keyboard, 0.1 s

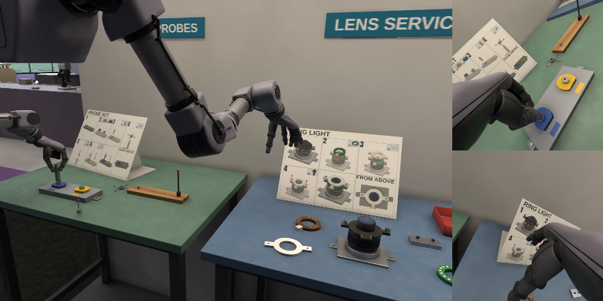R 189 279 1034, 0 100 7, 71 -5 70, 96, tips 15 -12 123, 26 105 124, 5 106 125, -16 106 122, -40 102 103. L -663 418 1153, -2 100 0, -69 -1 -72, 10, tips 15 -33 125, 21 -58 125, 5 -58 126, -12 -42 56, -28 -40 51. Base. Camera 1399, 1 28 96, 100 -2 0

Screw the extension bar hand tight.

L> a1 e11 x10
